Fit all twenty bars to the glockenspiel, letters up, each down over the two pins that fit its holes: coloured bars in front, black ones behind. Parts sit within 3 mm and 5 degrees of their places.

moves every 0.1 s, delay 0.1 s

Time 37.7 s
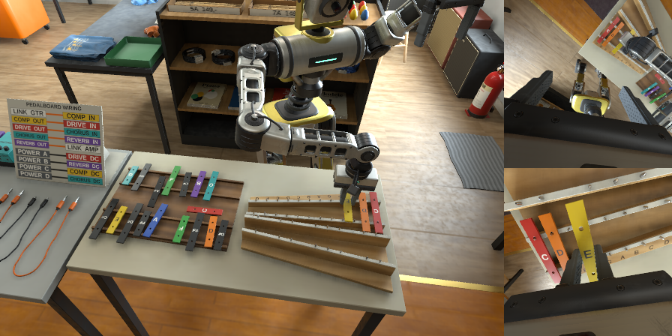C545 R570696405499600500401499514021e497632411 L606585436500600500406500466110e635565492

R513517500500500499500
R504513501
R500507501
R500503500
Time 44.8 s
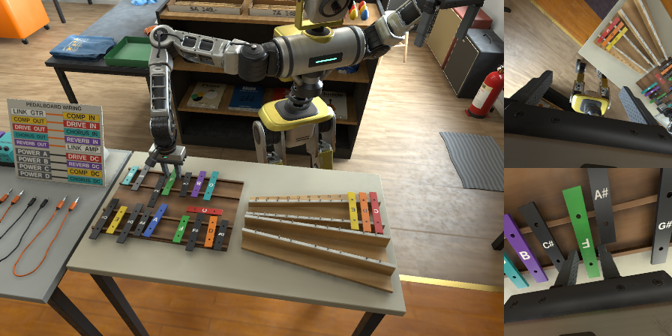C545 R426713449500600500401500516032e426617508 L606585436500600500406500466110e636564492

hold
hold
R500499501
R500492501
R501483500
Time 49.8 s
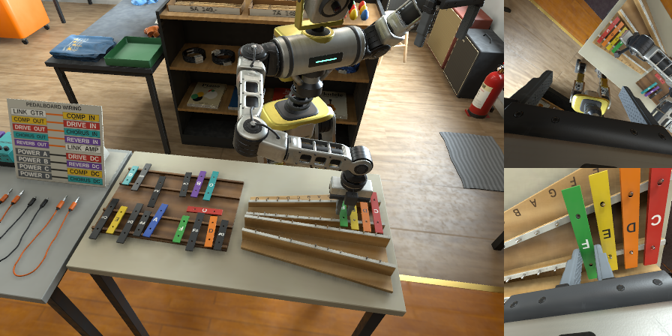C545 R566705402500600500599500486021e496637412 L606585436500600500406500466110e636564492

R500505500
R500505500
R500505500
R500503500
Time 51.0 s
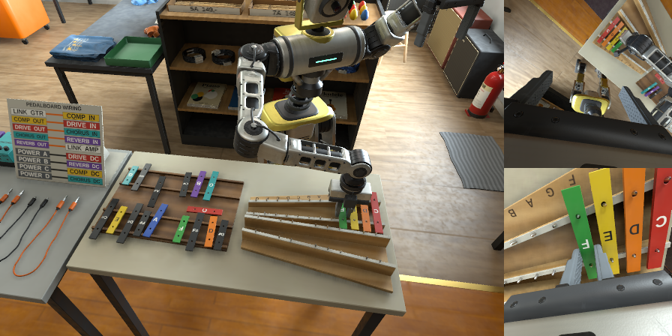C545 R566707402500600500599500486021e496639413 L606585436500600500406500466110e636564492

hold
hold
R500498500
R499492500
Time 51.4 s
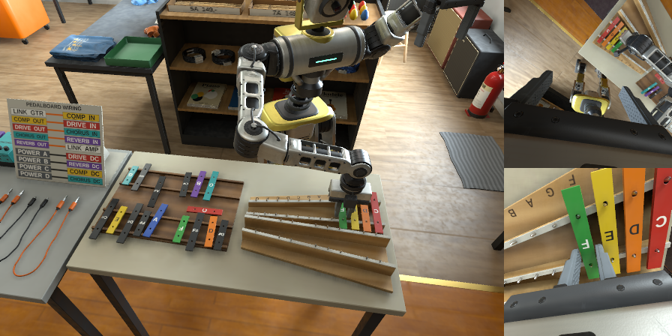C545 R566707402500600500599500486025e496639413 L606585436500600500406500466110e636564492

R494486501
R485483504
R473483507
R460487510
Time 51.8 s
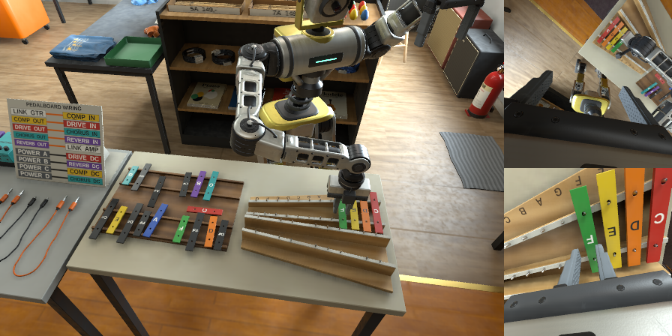C545 R563702403500600500599500486025e492636412 L606585436500600500406500466110e636564492

R451493512500500500507
R447498513
R445501513
R445501514501501501500
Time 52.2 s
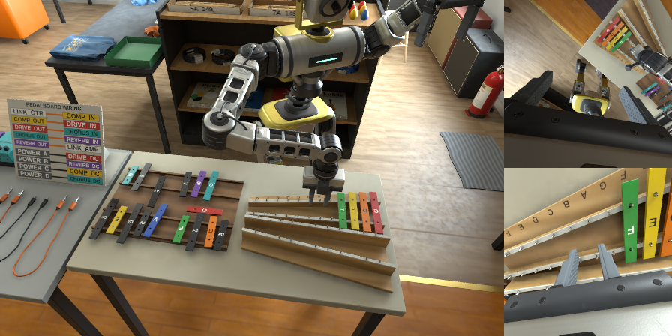C545 R544698407501600499599499486032e473633416 L606585436500600500406500466110e636564492

R445500515
R446500515
R446501515
R446501514
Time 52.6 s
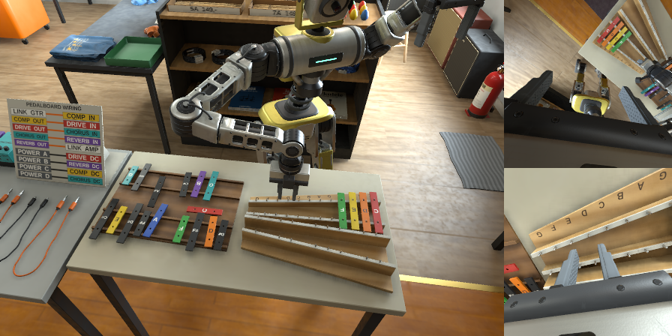C545 R521698413500600500599500485032e451631428 L606585436500600500406500466110e636564492

R446501513
R448500512500501500500
R448500513
R448500515
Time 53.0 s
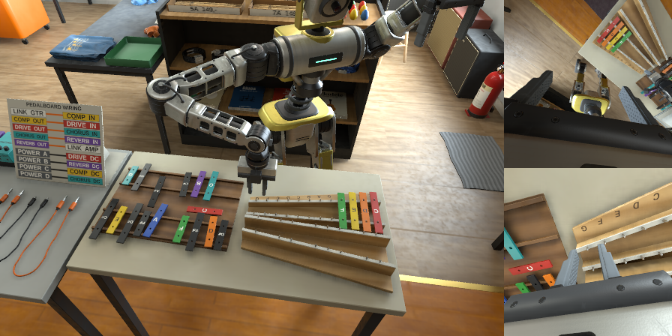C545 R498698418500600500599500485032e433627447 L606585436500600500406500466110e636564492

R447501519
R448500523e485486559
R453501527e490487560
R461506529e496489553
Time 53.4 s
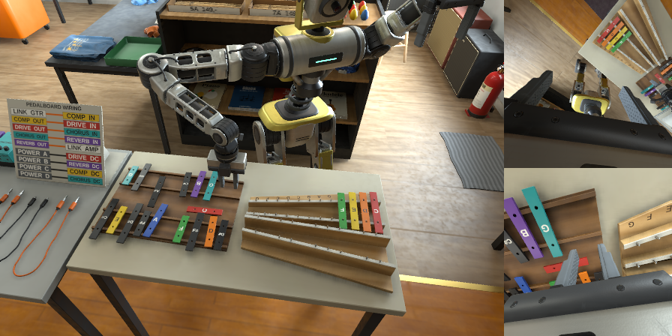C545 R475699426500600500599500485032e424621471 L606585436500600500406500466110e636564492

R469513528
R480521520
R490524512
R496520505
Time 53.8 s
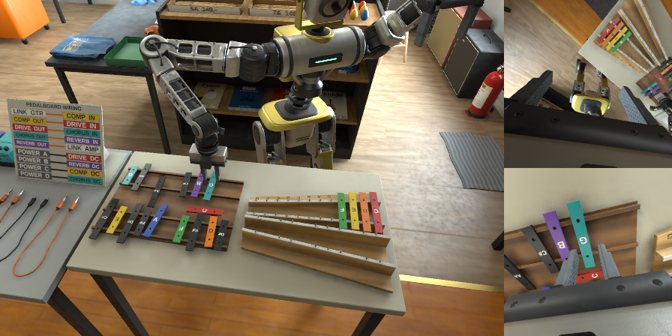C545 R462704437500600499599499485032e423616488 L606585436500600500406500466110e635565492

R499512501
R500505499
hold
R500500500
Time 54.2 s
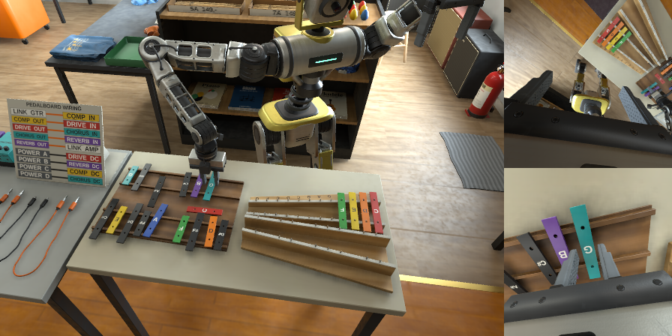C545 R461710438500600500599500485032e423616486 L606585436500600500406500466110e635565492

hold
R500501500500501500500
R500504501
R501506501
R501506500
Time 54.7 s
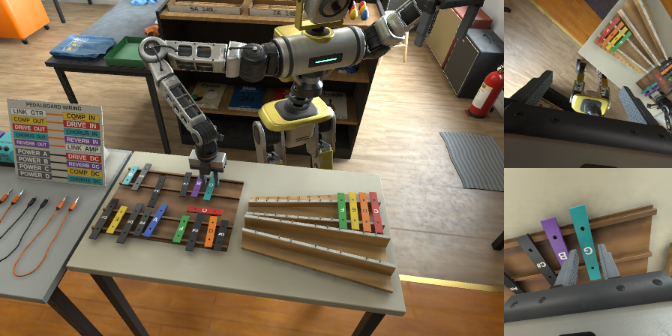C545 R461711438500600500599500484032e423617486 L606585436500600500406500466110e635565492

R500506499
R499505500
hold
R500501500
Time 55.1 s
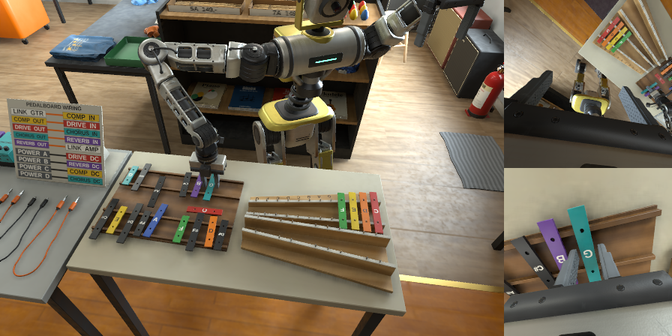C545 R461713438500600500599500484032e423617484 L606585436500600500406500466110e635565492

R500500500500500500468
R500500500
R500500500
hold
hold
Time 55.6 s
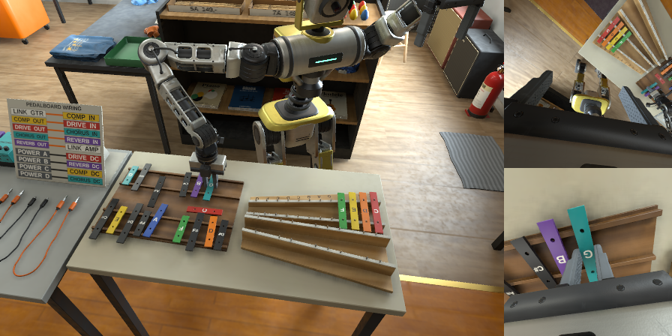C545 R461713438500600500599500484021e423617484 L606585436500600500406500466110e635565492

R500494500
R501486500
R503475498e500498514
R506466495e501500513
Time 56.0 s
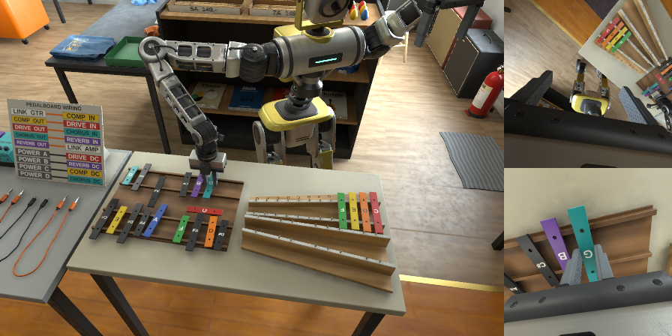C545 R462707438500600500599500484021e423616487 L606585436500600500406500466110e636564492

R512467487e500502499
R519474479e499507481
R529485471e500513460
R537494468
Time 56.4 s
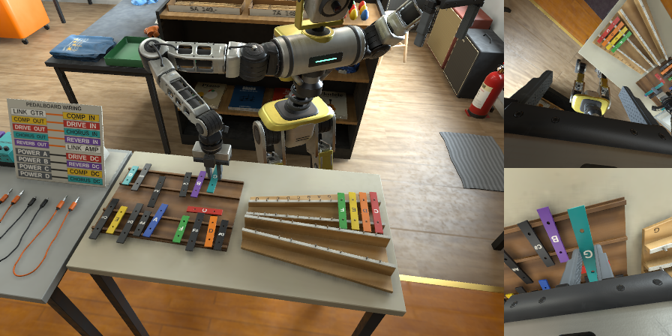C545 R468697432500600500599500484021e423617485 L606585436500600500406500466110e636564492

R544498471
R548499476
R550500481500499500500
R551500485
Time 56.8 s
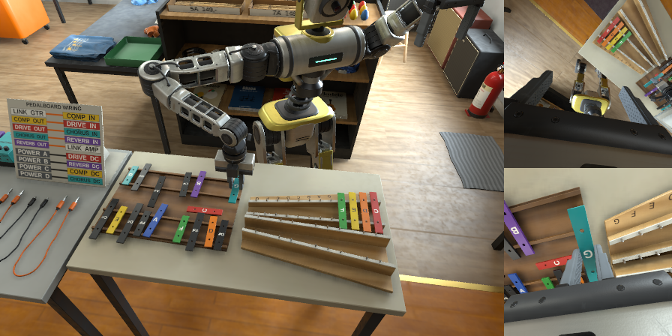C545 R487696420500600500599500484021e426623461 L606585436500600500406500466110e636564492

R552500488
R552501489
R552501490e537509455
R552500491500499500500e541506458
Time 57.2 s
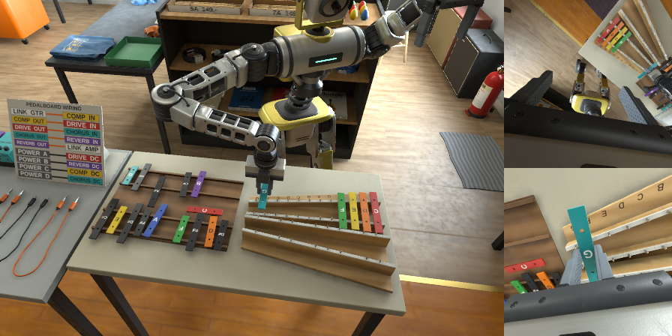C545 R509696415500600500599500484021e439629439 L606585436500600500406500466110e636564492

R551499491e542505463
R551499491499499499500
R551499491
R552498490
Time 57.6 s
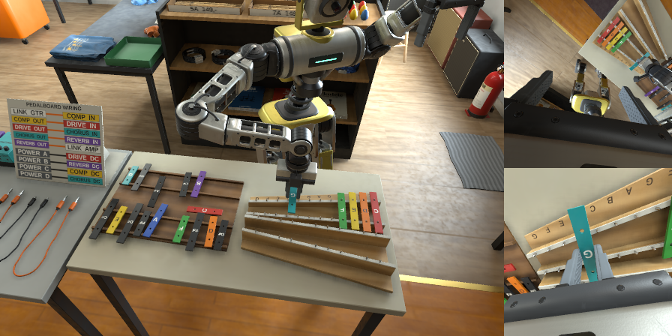C545 R531696412500600500599500486021e457632423 L606585436500600500406500466110e636564492

R551500491
R547502492500499500500
R539507493
R530512493
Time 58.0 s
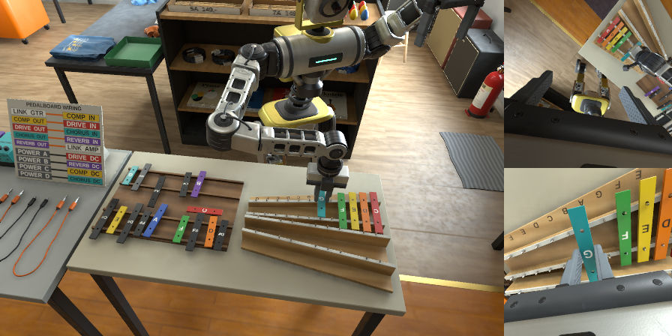C545 R552697408499600500599501486021e478634414 L606585436500600500406500466110e635564492

R517514496
R506513498
R500509499
hold
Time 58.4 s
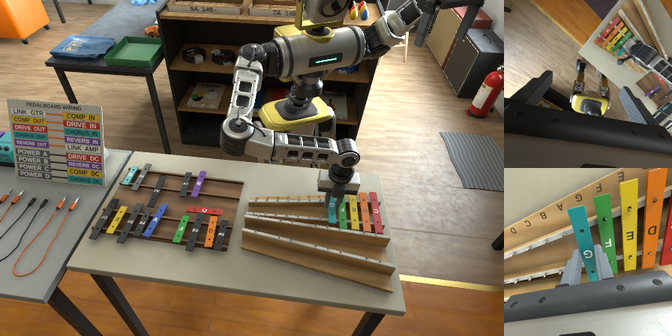C545 R558702407500600500599500486021e487637413 L606585436500600500406500466110e635564492

R500500500
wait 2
R501500500
R502500500
R502502500
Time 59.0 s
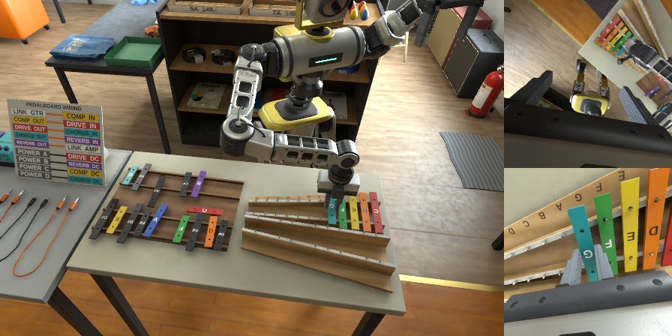C545 R558703407500600500599500487021e487638413 L606585436500600500406500466110e636564492

R501504500
R500506500
R500506500
R500505501
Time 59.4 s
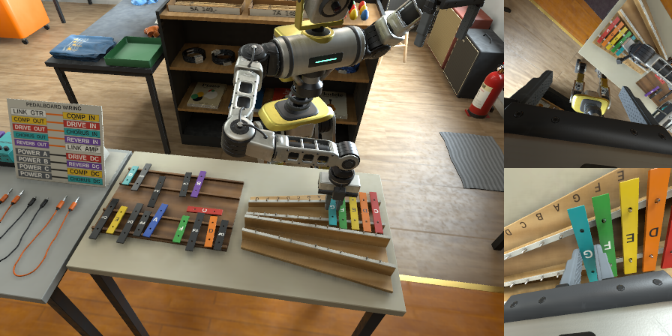C545 R559704407500600500599500487021e488638413 L606585436500600500406500466110e636564492

R500505500
R501505500
hold
R500501500
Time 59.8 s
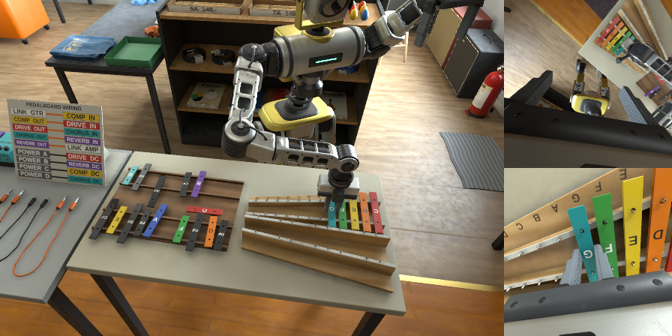C545 R559707407500600500599500486021e488640413 L606585436500600500406500466110e636564492

hold
hold
R500501500500500500514
R500501500500500500504
hold
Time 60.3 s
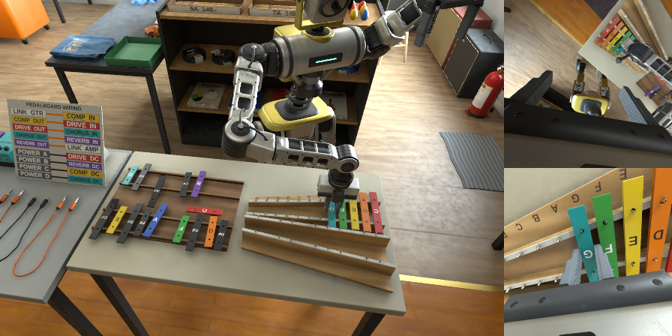C545 R558707407499600500599501486031e488640413 L606585436500600500406500466110e636564492

hold
R500496500
R499488500
R494479499
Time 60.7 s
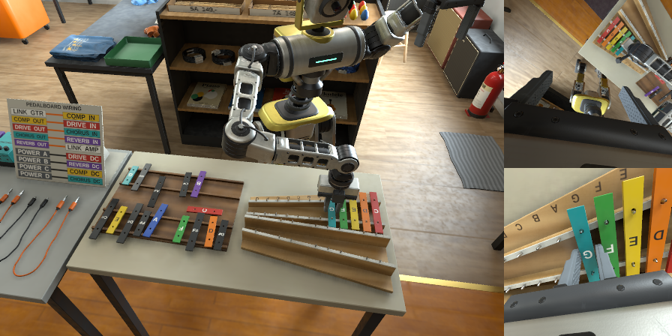C545 R559707407500600500599500486025e488639413 L606585436500600500406500466110e636564492

R485473499
R471474499500501500505
R458481500
R449489499500501500500
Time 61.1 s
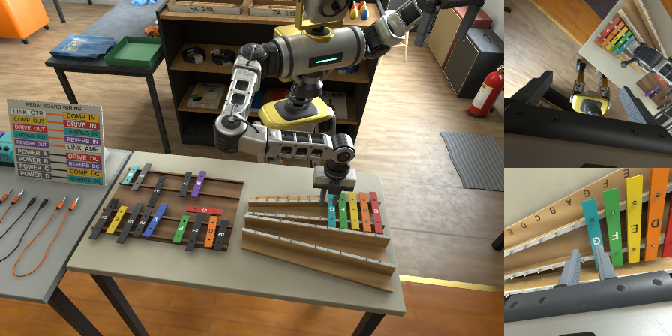C545 R552697406500600500599500486027e481634414 L606585436500600500406500466110e636564492

R444495498500501500497
R442499499e450490525
R443501500501502501500
R444500499
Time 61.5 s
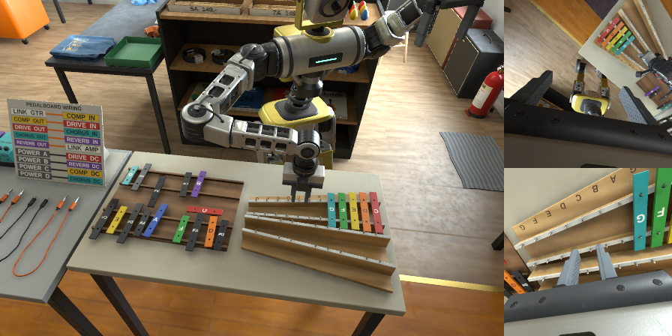C545 R529694406501600499599499485027e459631422 L606585436500600500406500466110e636564492

R443501498500502500500
R443501497500502500500
R443500498500502501500
R444500498500502501500
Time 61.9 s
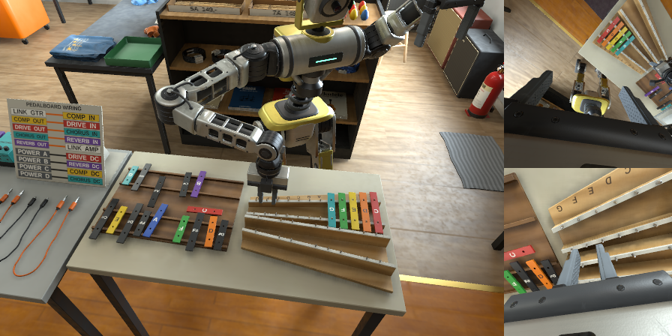C545 R505694405501600500598499482027e441628437 L606585436500600500406500466110e636564492

R444500498500502500500
R442500497500502500500
R441501496500502500500
R442502497500502501500
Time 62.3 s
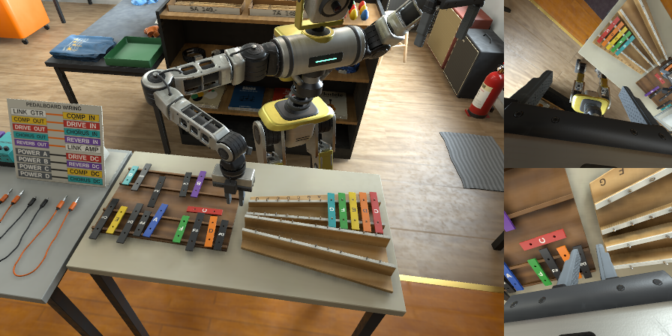C545 R481694403501600499598499479027e430625453 L606585436500600500406500466110e636564492

R443501498500502501500
R444499498500502500500
R445500498500502500500e494498520
R445501498e495501516
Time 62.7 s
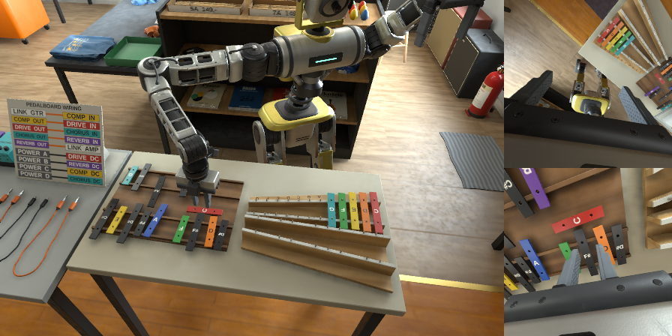C545 R456694402501600500597499476027e425622465 L606585436500600500406500466110e636564492

R445502498500502501500
R447508498
R451518499
R462526499
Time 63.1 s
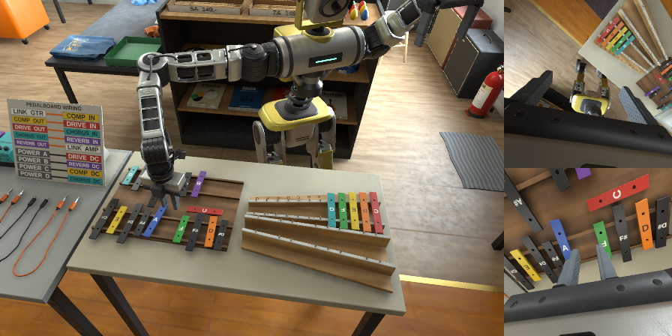C545 R433696401500600500596500474027e424622470 L606585436500600500406500466110e636564492

R477530499500500500500
R489527500
R496520500
R499512500
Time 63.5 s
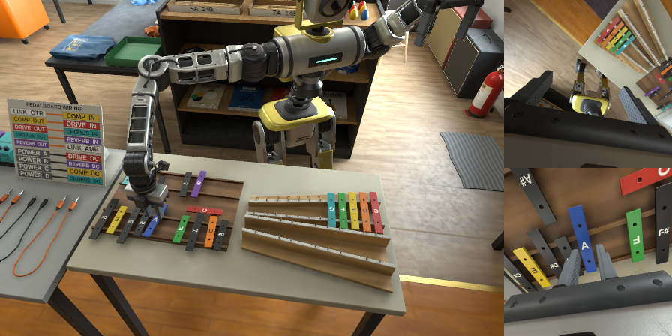C545 R422707401501600500596499474027e425622466 L606585436500600500406500466110e636564492

hold
hold
hold
hold
R500501500
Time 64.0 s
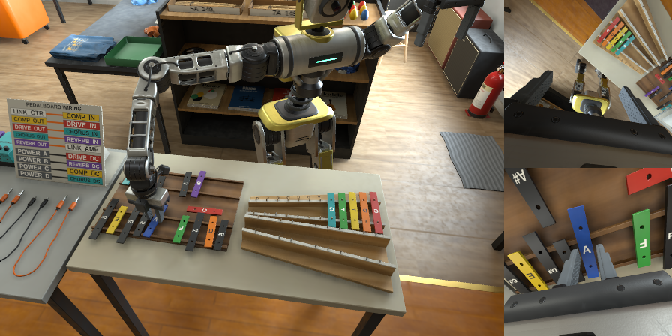C545 R421710401500600500596500474027e425623465 L606585436500600500406500466110e636564492

R499503501
R499506501
R499507500
R500505499
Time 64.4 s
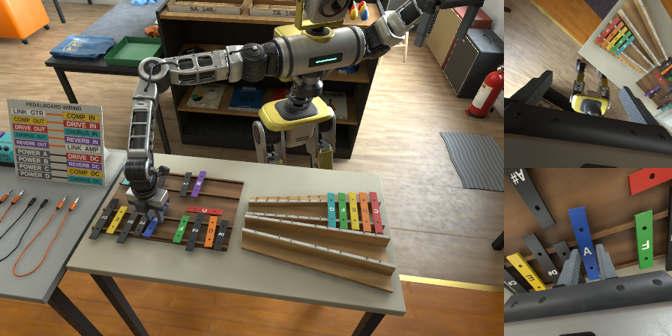C545 R421712401500600500596500474027e425623465 L606585436500600500406500466110e636564492

R500503500500501500473
hold
hold
hold
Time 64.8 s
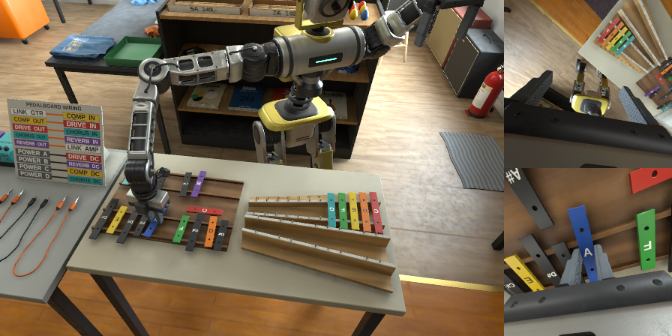C545 R421713401500600500596500473021e425623464 L606585436500600500406500466110e636564492

R500499500
R500492500
R501483500
R505470501
R511461502500502500500
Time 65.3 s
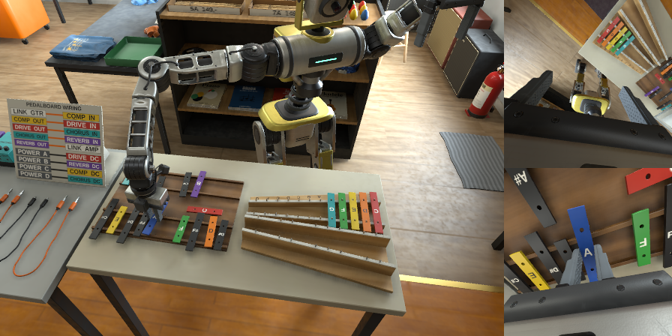C545 R421708401500600500596500473021e425623466 L606585436500600500406500466110e636564492

R524462502500509500500e496499514
R536469503501516500500
R545480502501524500500
R548490501500531500500
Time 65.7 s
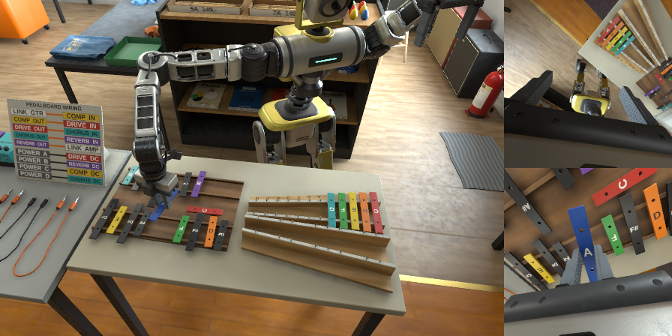C545 R433693402500600500590500457021e424621472 L606585436500600500406500466110e636564492

R547497500500534499500
R544499500500535499500
R543500500500535499500
R543500501500535500500
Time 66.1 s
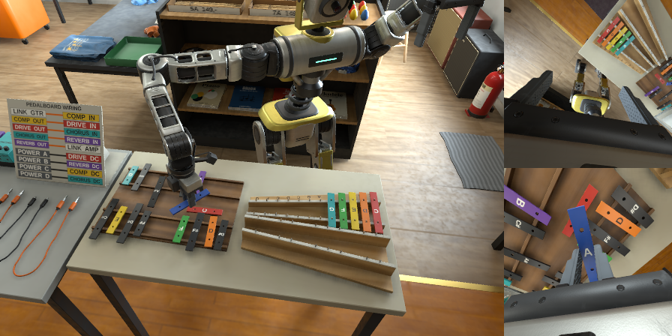C545 R455692403500600500554500416021e425622467 L606585436500600500406500466110e636564492

R542500502500535500500
R542499502500535499500
R543499503500536499500
R543499503500536500500
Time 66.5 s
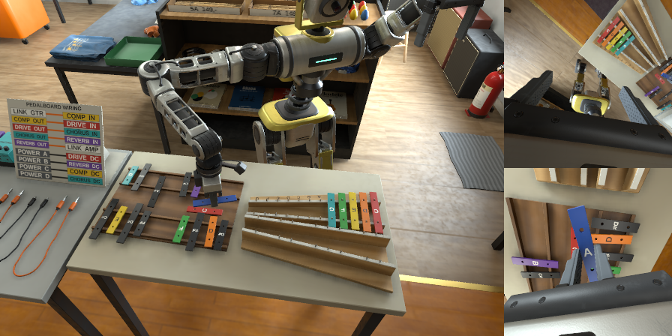C545 R470692404500600500512500401021e427623461 L606585436500600500406500466110e636564492

R543499502500535500500
R542499502500535499500
R542500502500535499500e515504471
R543499502500535500500
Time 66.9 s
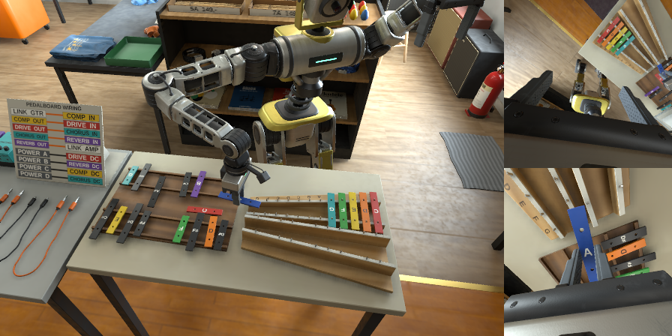C545 R489692405500600500462500408021e431626450 L606585436500600500406500466110e636564492

R543499501500535500500
R542500501500536500500
R542500502500536500500
R543500502500535499500
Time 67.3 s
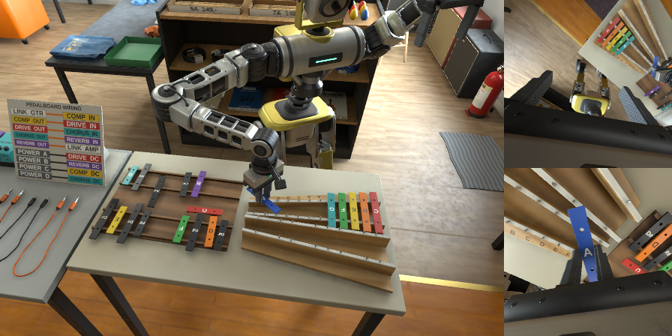C545 R507692406500600500421500439021e440628437 L606585436500600500406500466110e636564492

R544500502500535499500
R545499501500535500500e534502472
R548499501500533500500
R551500501500530500500
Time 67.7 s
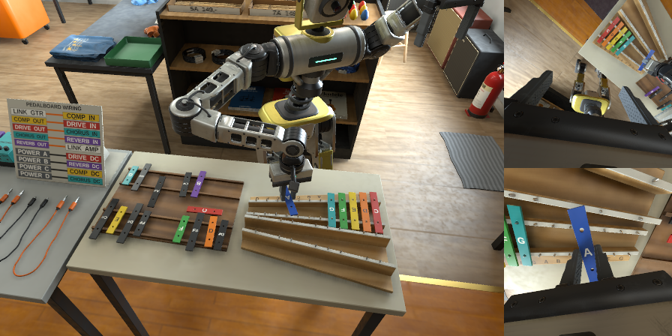C545 R526692406500600500401500485021e454630425 L606585436500600500406500466110e636564492

R551506502500522500500
R547511501499514500500
R535518501
R522522501500502499500
